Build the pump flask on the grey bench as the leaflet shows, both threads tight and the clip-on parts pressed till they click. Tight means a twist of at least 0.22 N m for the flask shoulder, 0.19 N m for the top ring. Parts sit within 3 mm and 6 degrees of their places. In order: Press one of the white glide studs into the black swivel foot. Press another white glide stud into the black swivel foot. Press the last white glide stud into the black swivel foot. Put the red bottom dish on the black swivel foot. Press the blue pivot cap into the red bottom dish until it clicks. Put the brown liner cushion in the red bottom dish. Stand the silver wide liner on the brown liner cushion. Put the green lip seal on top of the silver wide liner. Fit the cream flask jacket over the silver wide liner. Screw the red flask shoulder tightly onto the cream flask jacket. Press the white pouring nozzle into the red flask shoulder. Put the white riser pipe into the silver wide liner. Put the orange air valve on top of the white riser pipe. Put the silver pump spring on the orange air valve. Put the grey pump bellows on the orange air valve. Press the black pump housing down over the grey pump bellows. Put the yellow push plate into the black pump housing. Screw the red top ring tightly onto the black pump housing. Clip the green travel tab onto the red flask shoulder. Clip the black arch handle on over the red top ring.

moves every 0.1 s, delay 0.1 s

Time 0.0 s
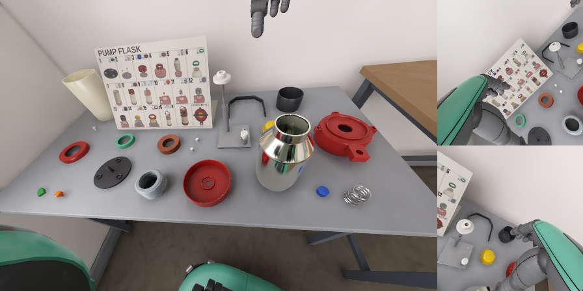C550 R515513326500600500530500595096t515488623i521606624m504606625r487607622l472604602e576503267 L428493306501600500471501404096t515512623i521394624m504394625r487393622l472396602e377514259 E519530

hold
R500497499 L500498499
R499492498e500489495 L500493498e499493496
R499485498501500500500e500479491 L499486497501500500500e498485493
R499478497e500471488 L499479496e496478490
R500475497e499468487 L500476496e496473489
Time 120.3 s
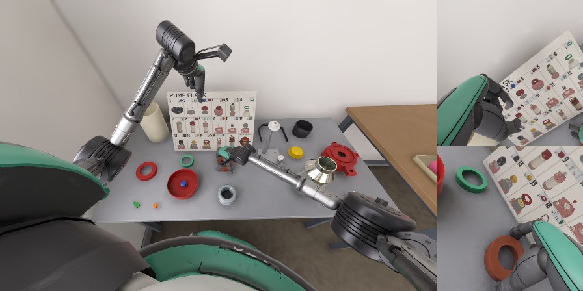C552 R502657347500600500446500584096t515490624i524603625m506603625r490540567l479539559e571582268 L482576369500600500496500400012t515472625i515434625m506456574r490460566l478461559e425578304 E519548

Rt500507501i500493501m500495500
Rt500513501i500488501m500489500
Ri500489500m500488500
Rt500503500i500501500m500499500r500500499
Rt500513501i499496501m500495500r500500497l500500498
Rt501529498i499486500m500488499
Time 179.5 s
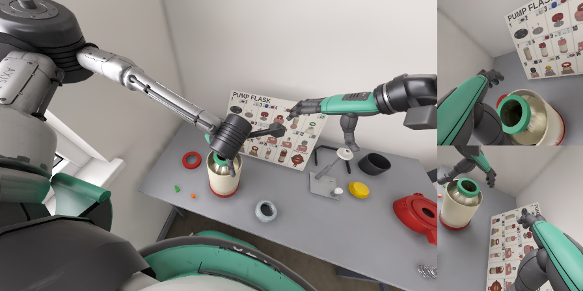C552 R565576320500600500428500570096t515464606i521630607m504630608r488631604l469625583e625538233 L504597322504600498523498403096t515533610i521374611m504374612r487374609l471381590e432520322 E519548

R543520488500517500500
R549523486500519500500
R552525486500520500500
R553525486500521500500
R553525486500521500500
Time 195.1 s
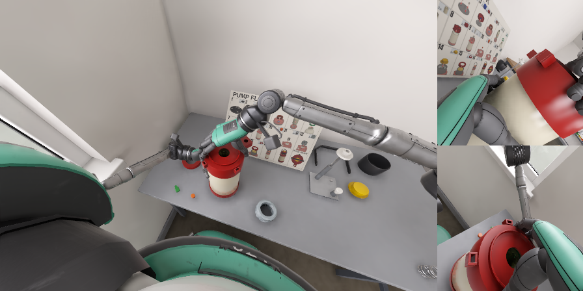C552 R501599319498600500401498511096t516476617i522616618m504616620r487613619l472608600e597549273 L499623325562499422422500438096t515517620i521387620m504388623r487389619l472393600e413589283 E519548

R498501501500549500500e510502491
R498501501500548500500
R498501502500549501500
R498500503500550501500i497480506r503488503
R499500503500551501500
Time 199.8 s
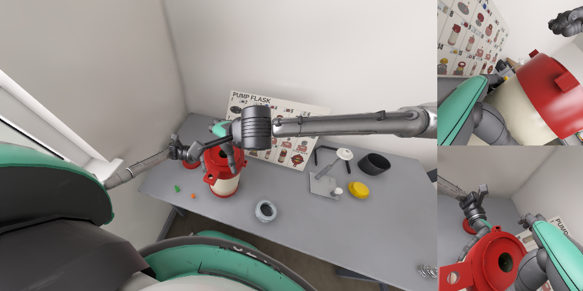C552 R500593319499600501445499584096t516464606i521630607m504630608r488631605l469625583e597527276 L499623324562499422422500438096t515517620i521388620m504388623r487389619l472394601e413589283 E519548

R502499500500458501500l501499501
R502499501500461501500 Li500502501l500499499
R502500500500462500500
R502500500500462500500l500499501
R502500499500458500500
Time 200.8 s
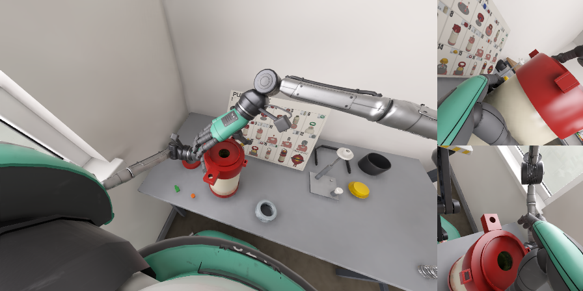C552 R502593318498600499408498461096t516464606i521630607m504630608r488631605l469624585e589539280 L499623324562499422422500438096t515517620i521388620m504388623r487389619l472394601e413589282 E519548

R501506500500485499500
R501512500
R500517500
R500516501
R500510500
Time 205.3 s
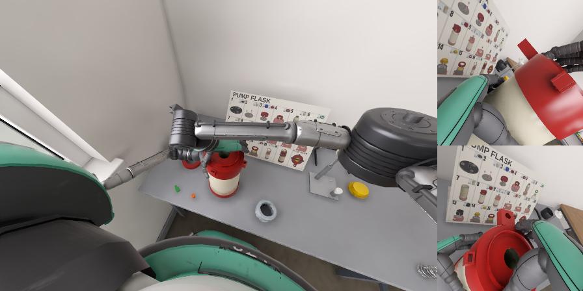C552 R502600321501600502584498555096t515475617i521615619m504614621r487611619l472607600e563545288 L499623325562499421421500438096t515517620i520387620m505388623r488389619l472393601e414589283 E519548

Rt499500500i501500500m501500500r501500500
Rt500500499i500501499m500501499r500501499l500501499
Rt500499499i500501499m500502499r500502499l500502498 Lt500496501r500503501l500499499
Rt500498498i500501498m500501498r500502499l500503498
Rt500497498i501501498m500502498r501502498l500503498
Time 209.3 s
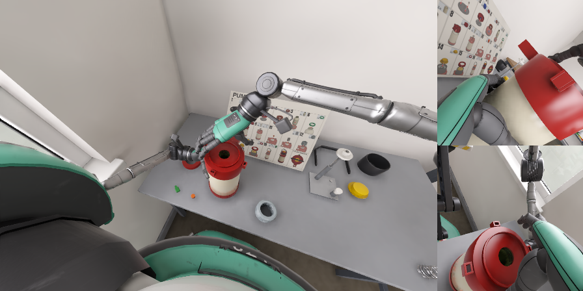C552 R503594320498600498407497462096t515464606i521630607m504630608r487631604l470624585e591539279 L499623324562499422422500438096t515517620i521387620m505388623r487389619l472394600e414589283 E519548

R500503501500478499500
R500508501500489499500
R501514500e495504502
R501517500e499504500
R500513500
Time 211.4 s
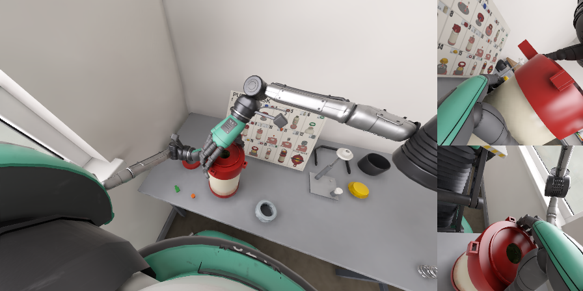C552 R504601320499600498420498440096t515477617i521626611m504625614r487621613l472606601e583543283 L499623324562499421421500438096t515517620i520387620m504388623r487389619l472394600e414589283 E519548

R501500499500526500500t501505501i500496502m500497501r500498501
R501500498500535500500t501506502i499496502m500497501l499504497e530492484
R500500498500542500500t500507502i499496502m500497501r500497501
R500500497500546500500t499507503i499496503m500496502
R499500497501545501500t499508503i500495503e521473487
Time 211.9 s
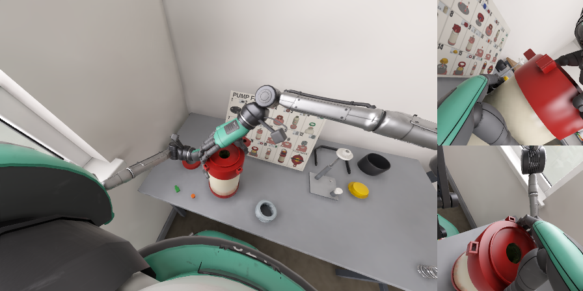C552 R503601320499600499401499490096t516479617i521624611m504623614r487620613l472615594e596539276 L499623325562499421421500438096t515517620i520387620m504388623r487389619l472394600e414589283 E519548

R499500497501541501500t499509504
R499500497500538501500t499511504e508480494
R498500498499538500500t499512505i499495503r501498501e505502496
R498500498499539500500t500513505i499494503m500496501 Li501502501
R497501499500542500500
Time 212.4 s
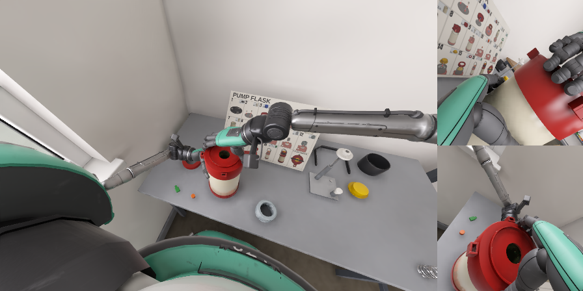C552 R503601318499600500417499556096t514479617i522624612m504623615r487620613l472615594e600533273 L499623325562499421421500438096t515517620i520387620m504388623r487389619l472394600e414589283 E519548

R497501499500546500500t501515505i499493503m500495501r501497501
R496501500500549501500
R496501501500550500500t501517506i499492504m499494502r501496502e471519519
R496501501500549500500e462515522
R497501501500549499500t501520506m500494502l500499500e457514522
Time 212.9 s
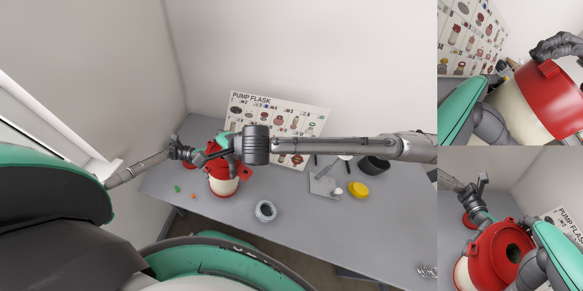C552 R502602318498600501474499597096t514479617i522623612m504623614r487620613l472615594e593541278 L499623325562499421421500438096t515517620i521387620m505388623r487389619l472394600e414589283 E519548

R497501501500549499500
R498502502499549499500t501522507i498492504m500494502r501496502e451517516
R498502502499547499500e454505514
R498502502499545499500t503524507i498490504m500493502r501495502l500501500e457498512
R499502501499538499500
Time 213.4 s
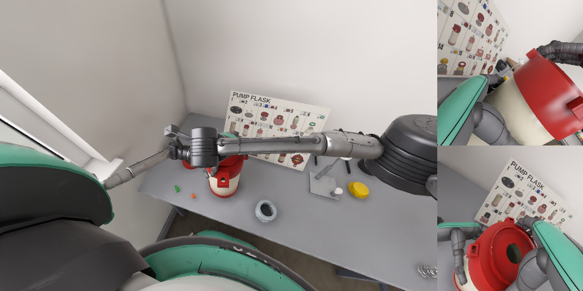C552 R500601319500600502559498581096t512480618i522623612m504623614r487620614l472614594e568546287 L499623325562499421421500438096t515517620i521387620m504388623r487389619l472394600e414589283 E519548

R500502501498529499500t507526507i498489505m499492503r501494503e475502504
R501502501498518499500
R501502500499510500500t511528507i496488505m498490503r500493503l500499501e492496502
R501502499499505500500
Rt514527507r500491503
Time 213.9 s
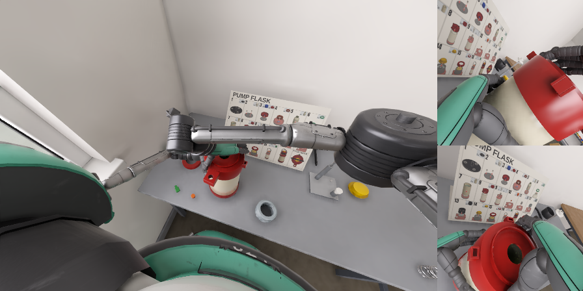C552 R500601320501600503583498556096t509482618i523623612m505623614r488621614l472615595e562545289 L499623324561499420420500439096t515517620i521387620m504388623r487388619l472394600e414589283 E519548

hold
Rt508517506i497492504m498493502r500495502 Lt500497501i499501501m501504501r500502501
Rt500504502i499498501m500499501r500499501 Lt500499500i500501500m500501500r500501500
R501501500t498500499i500501499m500501499r500501500l500501499 Lt500501500i500500499m500499500r500499500l500499500
Rt498500499i500502498m500502498r500502499l500502498 Lt500501499i500499499m500499499r500499499l500498499
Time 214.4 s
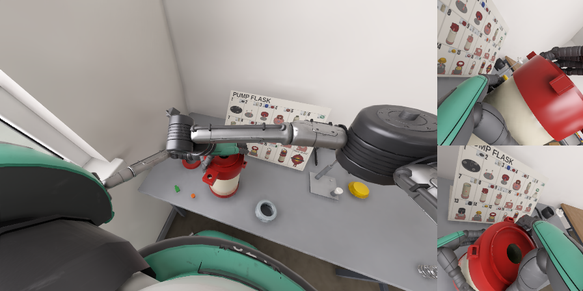C552 R500601320501600502583498556096t510480617i523624612m505624614r487621613l472614595e562545289 L499623324561499420420500439096t514518620i521386619m504387623r487388619l472394600e414589283 E519548

Rt500499499i500502498m500502498r500502498l500503498 Lt500502498i500498498m500498498r500498498l500498498
Ri500502498m500503498r500503497l499504497 Lt499502498i500497498m500498498r500497498
Rt502491494i499503498m500505496r500507494l499506494 Lt500505497i500493495m500492494r500493495l499490491
Rt505487490m499503497r500508493l499506493 Lt500511494i500488491m500491492r500490492l498483484
Rt505490492i498502499r500505495l499505495 Lt500514490i500488491m500490491r500487490
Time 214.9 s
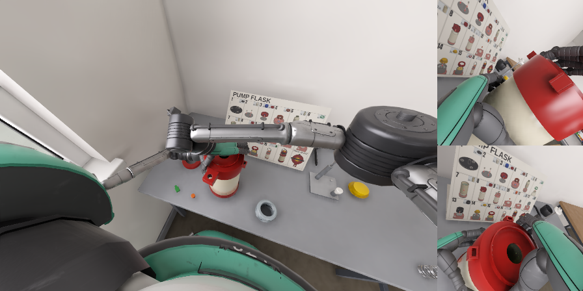C552 R500601320501600501584498554096t510472613i523628608m505629610r487627608l471619590e561545288 L499623324562499421421500438096t514523617i521380615m504381618r487381614l472389597e413589282 E519548

Rt505493494i499501499l499504495 Lt501510492m500491492r500490492l498492492
Rt503496497 Ll499497496
Rt501499500l499502497 Lt501502497l499496495
Lt500501498l499497496
hold
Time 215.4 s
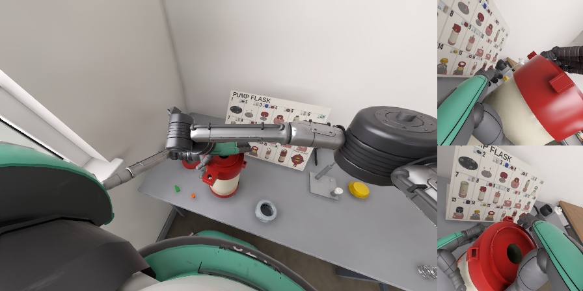C552 R500601320501600501584498554096t516464606i522629607m504629609r487631605l470624584e561545288 L499623324562499422422500438096t515536607i521370607m504370608r487370605l470377586e413589282 E519548

Rt499500500l500500501
Rl500500501
R500498500 L499500501
R500492500e501492501 L496500506
R500483500e501483502 L491500512
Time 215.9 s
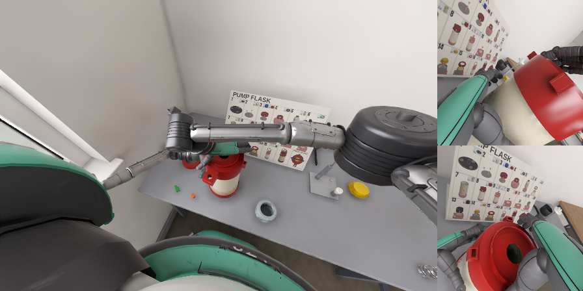C552 R500600320501600501584498554096t515464607i522629607m504629609r487630605l470624585e561544289 L498623325562499422422500438096t515536606i521370607m504370608r487370605l470377585e414589283 E519548

R500471500l500501499e501473503 L484499521
R500466500e500468503 L478500528
R500470500e500472502 L475500532
R500480500e502482500 L477501530
R500490500e500492500 L483500523
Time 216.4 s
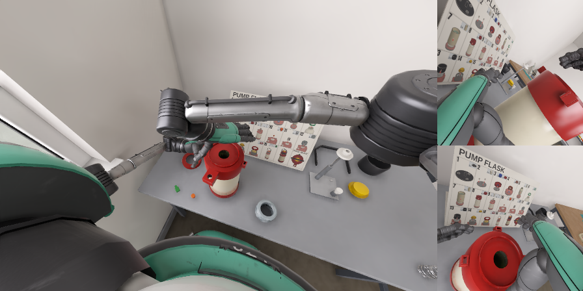C552 R500587320501600501584498554096t515464607i522629607m504629609r487631604l469625584e562532290 L488623338562499422422500438096t515536606i521370607m504370608r487370605l470377585e419586291 E519548

L490500514
L495500506
hold
hold
hold
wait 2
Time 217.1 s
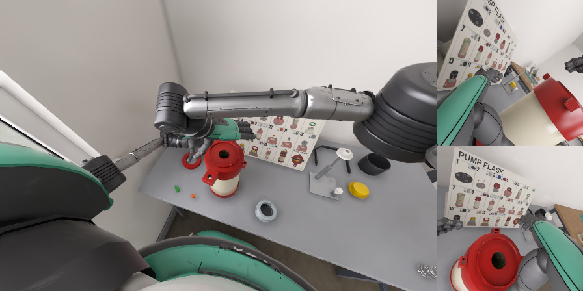C552 R500587320501600501584498554096t515464607i522629607m504629609r487631604l469625584e561531290 L485623342562499422422500438096t515536606i521370607m504370608r487370605l470377585e421585294 E519548

Rt500501501i500498502
Rt501506506i501493508m500496504r500487506l500497504
Rt500513512i502485513m501488510r500448509l501476518
Rt501518513i502484512m502485512r502418481l506435515
Rt501517510i501483509m502483511r503431456l509421483
Rm501487507r503467460l506447459
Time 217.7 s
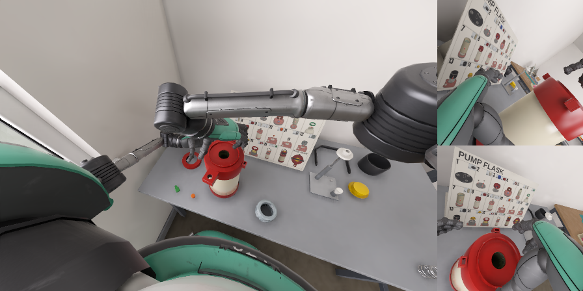C552 R500587320501600501584498554096t516480620i524614621m506616620r487556600l473574604e561532290 L485623342562499422422500438096t515536606i521370607m504370608r487370605l470377585e421585294 E519548

Rt499505502i500495502r501493481l503481466
Rr500499496l500498484
Rr500500495l501500494
R502495499
R505489499t500501500i500498501m500499500l501500498e506491499
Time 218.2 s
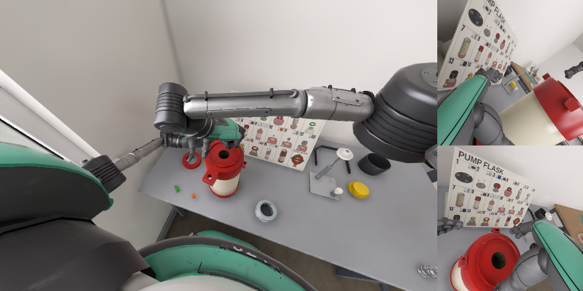C552 R500587320501600501584498554096t515487623i524606624m506606625r490540567l478539561e561532290 L485623342562499422422500438096t515536606i521370607m504370608r487370605l470377585e421585294 E519548

R518486498t500504501i500496501m500498500e519481496
R533486497t500502501m500499500e531471492
R548489495t500505501i500497500m500499500e543460485
R556493494500501500500t500512503i500495502m500494501r500500499l500500499e545457479 Le500500500
R559496494t500504501i500496500m500496500r501500500l501500500e547461473
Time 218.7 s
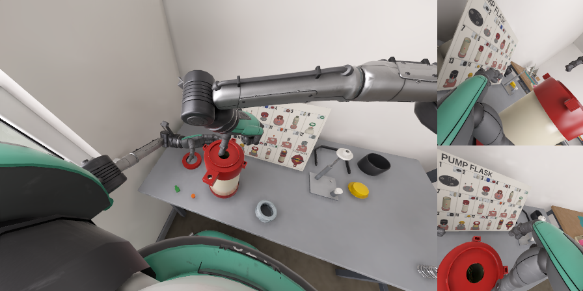C552 R518581318501600502584498554093t515494625i524601626m506603625r490540566l479539559e577517284 L485623342562499422422500438096t515536606i521370607m504370608r487370605l470377585e422585294 E519548

R559499494499501500500t500502500i500496500m500495500e544469470
R559499494499501500500m500496500r500500501l500500501e546480467
R560498494500502500500t500501500i500497500m500495500e546491465
R560500494t500506499i500496500m500495500e545500463
R560500494t500502499i500496500m500495500e542503460
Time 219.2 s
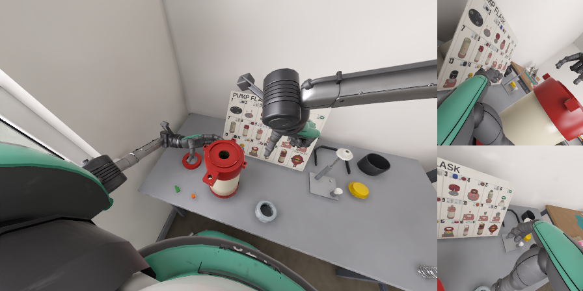C552 R545581316500600501585499552083t515498625i523595626m506596625r490540566l479539560e596508272 L485623342562499422422500438096t515536606i521370607m504370608r487370605l470377585e422585294 E519548

R559500495499501500500t500506499i500497500m500495500e539504457 L500500500
R560499494499502499500t500503500i500496500m500495500e535505455
R560500494500502499500t500504500m500495500e532509453
R560500494t500505500i500496500m500495500e528512452
R560500494500501500500t500504500i500496500m500495500e523513452
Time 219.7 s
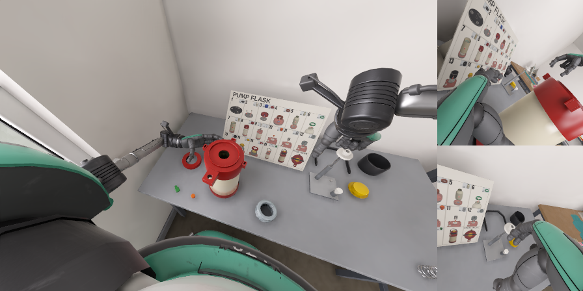C552 R577581313500600501586500550067t515505624i523588626m506587626r490540566l478539560e618512245 L485623342562499422422500438096t515536606i521370607m504370608r487370605l470377585e421585294 E519548

R560500494500502500500t500505500i500495500m500495500
R559501494t500504500m500495500
R559504494500502499500t500505500i500495500m500495500
R556514494t500504500m500495500
R551525495t500504500i500496500m500495500
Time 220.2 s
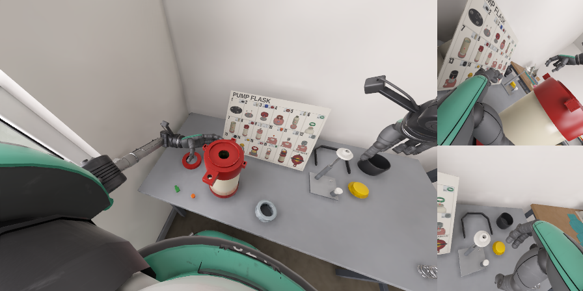C552 R604582311499600500587500548054t515512624i523582626m506580626r490540566l478539560e625519227 L485623342562499422422500438096t515536606i521370607m504370608r487370605l470377585e421585294 E519548

R540538496500501500500t500504500i500495500
R527549497t500504500i500495500
R514556499t500502500i500498500m500498500e501518505
R505559500500500499500t501510499i500495499m500495499r500500498l500500498 Le500499501
R500560501t500502500i500499500m501500500r500500499l501500500e499517519
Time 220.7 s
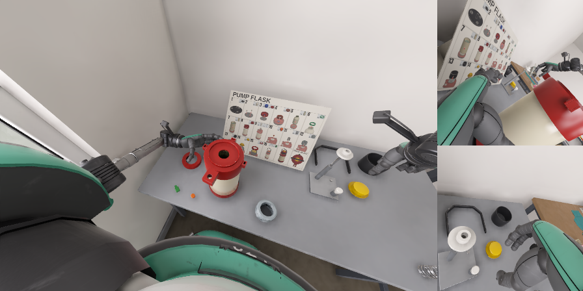C552 R619603309499600500588501548043t515517624i523576626m506575625r490540566l478539560e626527220 L485622342562500422422500438096t515536606i521370607m504370608r487370605l470377585e421585294 E519548

R499558501m500502500e498520519
R498560499r500500501l500500501e497523521
R498554500
R498542501
R498528501
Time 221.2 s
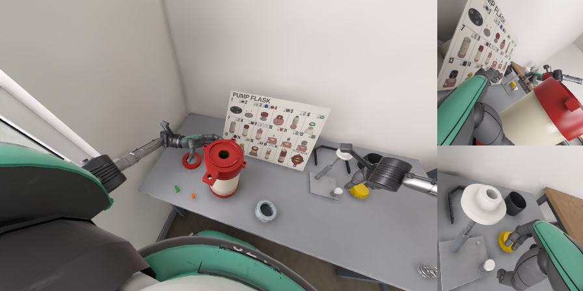C552 R619634309500600499588501548041t515519624i523575626m506576625r490540566l478539560e625538231 L485623342562499422422500438096t515536606i521370607m504370608r487370605l470377585e421585294 E519548

R499514500
hold
R500501500
hold
hold
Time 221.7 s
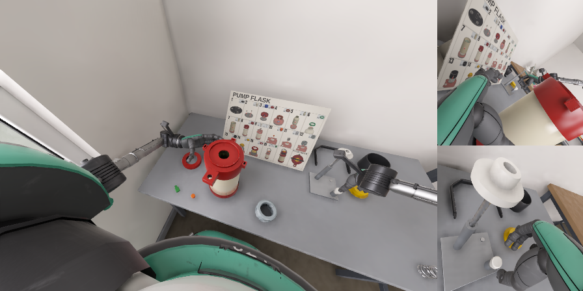C552 R619638310500600500588500548042t515519625i523575626m506576625r490540566l478539560e624540233 L485623342562499422422500438096t515536606i521370607m504370608r487370605l470377585e421585294 E519548

R499504500
R498510499t500501500i500499500
R497518499500501500500m500498500
R498522499t500502500i500498500m500497500
R499520499t500505499i500497499m500498499l501500499
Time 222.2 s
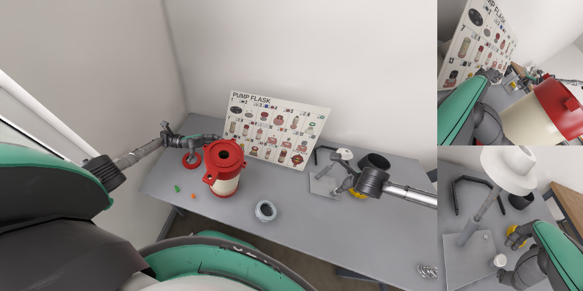C552 R618644309500600500588500547039t515520625i523574626m506574625r490540566l478539560e623542236 L485623342562499422422500438096t515536606i521370607m504370608r487370605l470377585e421585294 E519548

R499515499t500501500i500499500m500499500e497504508
R500508500
hold
hold
Rt500503500i500496500m500497500
Rt500505500i500494500m500495500
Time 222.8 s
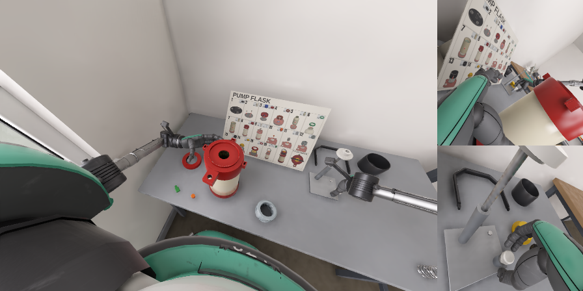C552 R618648309500600500588500547037t515521624i523573626m506573625r490540566l479539559e623544238 L485623342562499422422500438096t515536606i521370607m504370608r487370605l470377585e421585294 E519548

Rt500505500i500494500m500495500
Rt500505500i500494500m500495500
Rt500504500i500494500m500495500
Rt500504500i500494500m500495500
Rt500505500i500494500m500495500
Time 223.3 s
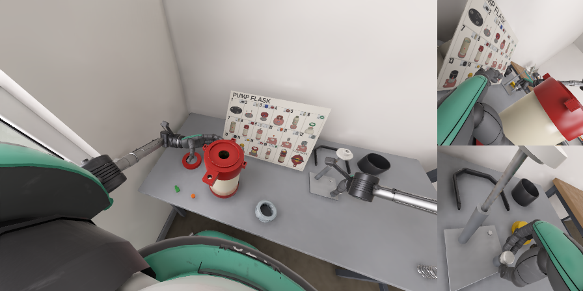C552 R618648309500600500588500547021t515528625i523563626m506565625r490540566l479539559e623544238 L485623342562499422422500438096t515536606i521370607m504370608r487370605l470377585e421585294 E519548

Rt500501500i500498500m500499500
Rt500507498i500496498m500497498r500500499
Rt501514496i499494497m500495497r500500497l500500498
Rt502518494i499492497m500492497
Rr500500497l501500497
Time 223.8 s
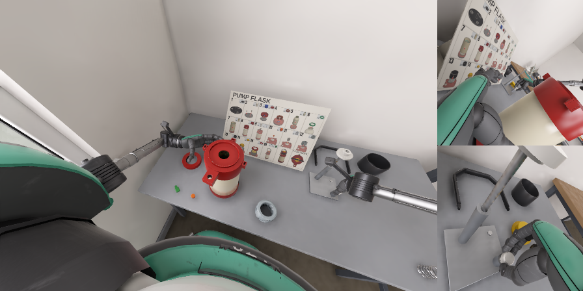C552 R618648309500600500588500547017t515530624i524560625m506563625r490540564l479539558e623544238 L485623342562499422422500438096t515536606i521370607m504370608r487370605l470377585e421585294 E519548

Ri498491497m500492497r500500497
Rm500491496r500500497l501501498
Rr500500497l500500498
hold
R500496500r500501497l500500498
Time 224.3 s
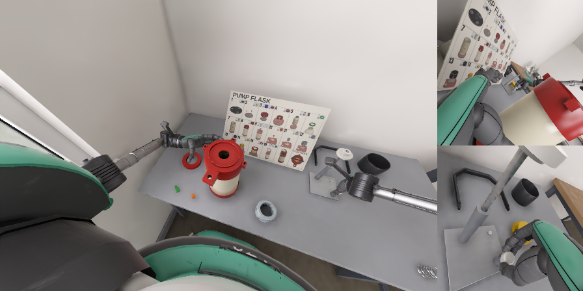C552 R618648309500600500588500547016t515531624i524560625m507563625r490540560l479539554e623544238 L485623342562499422422500438096t515536606i521370607m504370608r487370605l470377585e421585294 E519548

R500490499e503500490
R500480499e504498486
R500471499r499501499l500501499
R500468501
R500474500
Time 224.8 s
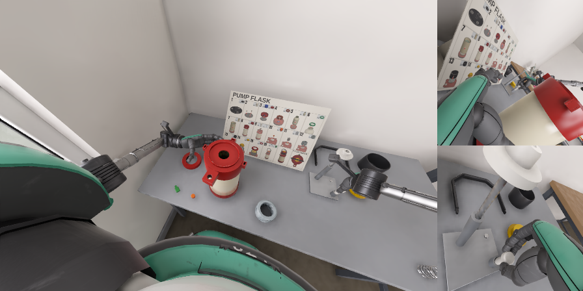C552 R618640309500600500588500547016t515531624i524560625m507563625r490541557l479540552e624541232 L485623342562499422422500438096t515536606i521370607m504370608r487370605l470377585e421585295 E519548

R500484500r500501499l500501499
hold
hold
Rr500501499
hold
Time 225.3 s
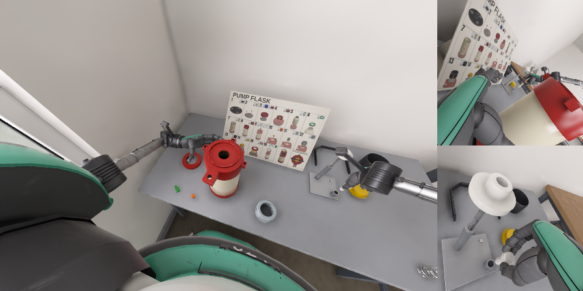C552 R618634309500600500588500547016t515531624i524560625m507563625r490542556l478541551e625540230 L485623342562499422422500438096t515536606i521370607m504370608r487370605l470377585e421585295 E519548

R500498499500499500500
R500493500500497500500
R500485500500494499500
R500471500500489499500
R500459500500483500500
R500449499500479500500
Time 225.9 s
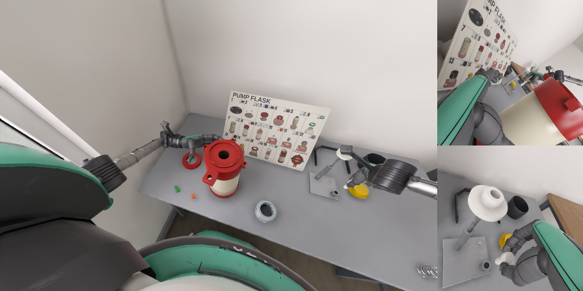C552 R618624309500600500580500559016t515531624i524560625m507563625r490543556l478541551e626537223 L485623342562499422422500438096t515536606i521370607m504370608r487370605l470377585e421585294 E519548

R500444499499477500500
R499441499499476500500
R497442500499474500500
R491445499500473499500
R483449499500471500500
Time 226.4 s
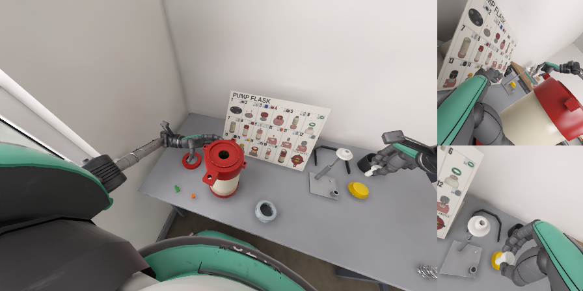C552 R617598309501600499553500585016t515531624i524560625m507563625r490543556l478541551e626533208 L485623342562499422422500438096t515536606i521370607m504370608r487370605l470377585e421585295 E519548

R472458498499471500500
R462467498499470500500
R452479497499471499500
R447488497499472500500
R443495497499474500500
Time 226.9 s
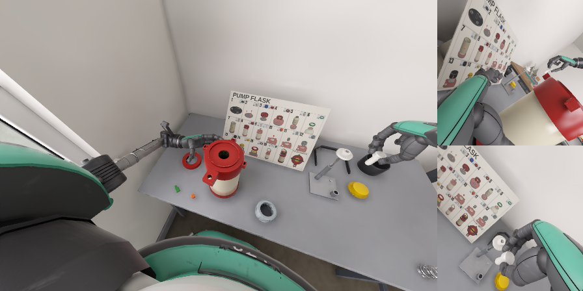C552 R597581308502600500501500600016t515531624i524560625m507563625r490543556l478541551e625532203 L485623342562499422422500438096t515536606i521370607m504370608r487370605l470377585e421585295 E519548

R441498497499475500500
R441500496499476500500e503492521 Le499500500
R441500496499476501500e502490525
R442499496500476500500e501490530
R441500496500475500500t503516495m499491497l500501500e501490535
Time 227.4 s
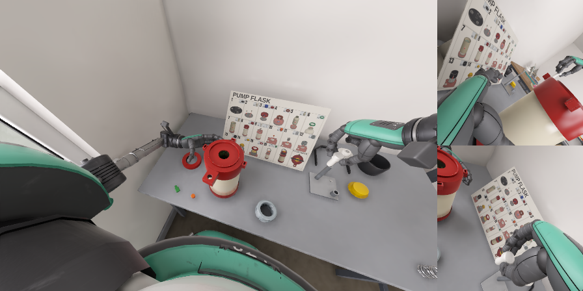C552 R568580305503600500460502591016t515531624i524560625m507563625r490543556l478541551e627528215 L485623342562500422422500438096t515536606i521370607m504370608r487370605l470377585e421585295 E519548

R442500497500475500500e498488539
R442499497499476501500
R441499496499476501500
R441500496499476501500
R441499496500476500500e483489550
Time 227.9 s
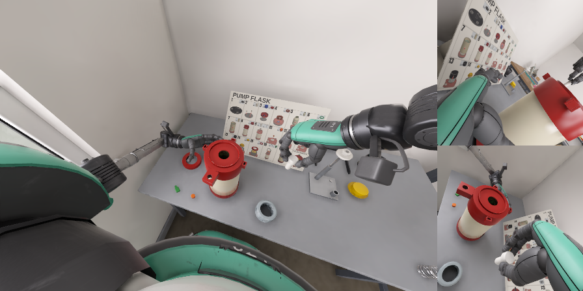C552 R542580303503600500428503570016t517530624i524560625m506562625r490543556l478542551e625523232 L485623342562499422422500438096t515536606i521370607m504370608r487370605l470377585e421585295 E519548

R442499497500476500500
R442499497500476500500
R441499497499476501500
R441499496500476501500e464498550
R442499496500476501500
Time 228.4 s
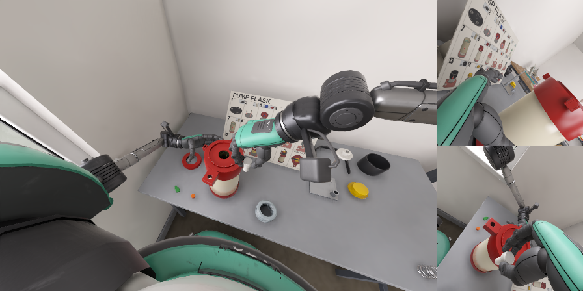C552 R513580301504600500406504534016t517530624i524560625m506562625r490543556l478542551e613520258 L485623342562499422422500438096t515536606i521370607m504370608r487370605l470377585e421585295 E519548

R446500497500477500500
R453502497500480500500
R470507498500487501500t500516495
R487511499500495501500
R498509500
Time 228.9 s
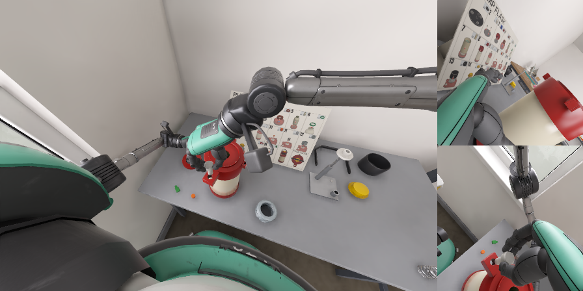C552 R492582299504600501400504503016t516530624i524560625m506562625r490543556l478542551e595523277 L485623342562499422422500438096t515536606i521370607m504370608r487370605l470377585e421585294 E519548

hold
hold
hold
R501503500501500501500
R501507499502500502500
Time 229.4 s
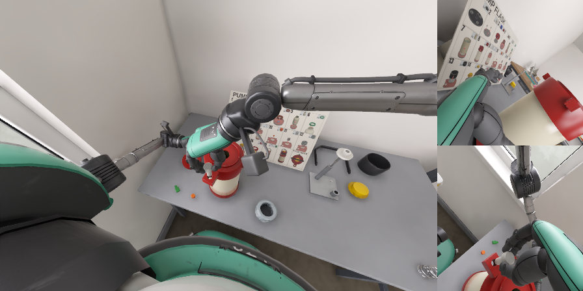C552 R491583299503600501400503503016t516530624i524560625m506562625r490543556l478542551e595524277 L485623342562499422422500438096t515536606i521370607m504370608r487370605l470377585e421585294 E519548

R501514499502500502500e504503498
R501519500
R500517500
R500512500
R500505500
